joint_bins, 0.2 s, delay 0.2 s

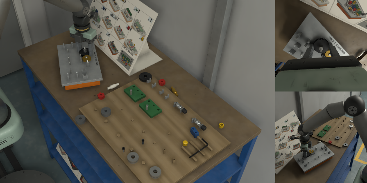R joints -7 26 3 107 -1 48 -16, 523 79 65, -1 0 -100, 44 -90 -1, 51. Torso joints 511. Base. Camera -37 -1047 1040, 43 56 -71, 80 -60 0

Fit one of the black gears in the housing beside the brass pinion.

128 128 128 128 128 128 128 154 128 128 128 128
